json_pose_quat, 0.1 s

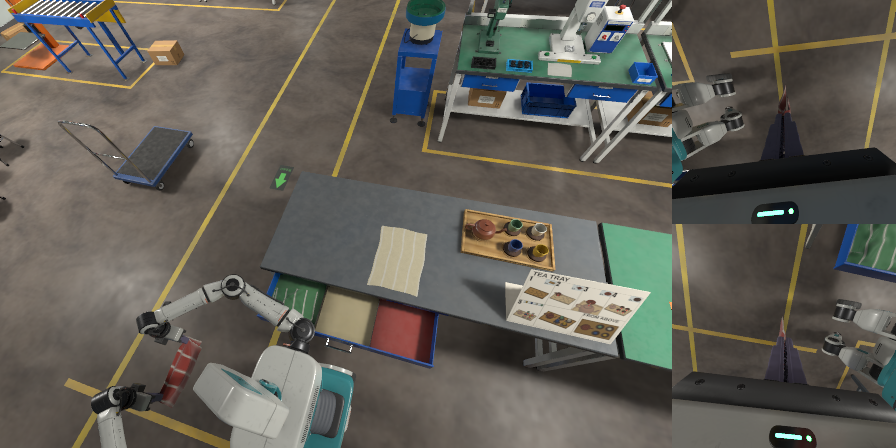R 543 -96 1008, -1 5 -100, -100 -3 0, 3. L 536 118 1007, 0 -5 -100, 100 4 0, 3. Base. Camera -235 -73 2284, 21 -48 -85, -96 -27 -8
{"right": {"position": [0.543, -0.096, 1.008], "rotation": [0.015, -0.719, 0.695, 0.018], "gripper": 0.003}, "left": {"position": [0.536, 0.118, 1.007], "rotation": [0.018, 0.694, 0.719, -0.018], "gripper": 0.003}, "base": [0.000, 0.000, 0.000]}

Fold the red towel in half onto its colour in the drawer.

{"right": {"position": [0.543, -0.096, 1.009], "rotation": [0.016, -0.719, 0.695, 0.018], "gripper": 0.000}, "left": {"rotation": [0.017, 0.694, 0.720, -0.017], "gripper": 0.002}, "base": [-0.060, -0.001, 0.001]}
